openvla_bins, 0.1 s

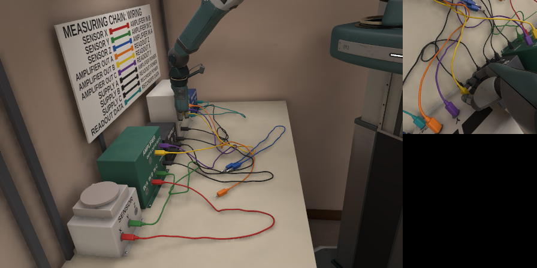R -69 -86 1216, -1 39 92, 0 92 -39, 8, tips 16 38 122, 24 61 125, 4 61 124. Base. Camera 567, -9 -89 -44

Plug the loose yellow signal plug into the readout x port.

127 128 128 128 128 128 0 128 128 128 128 128 128 128 128 128 128 128 128
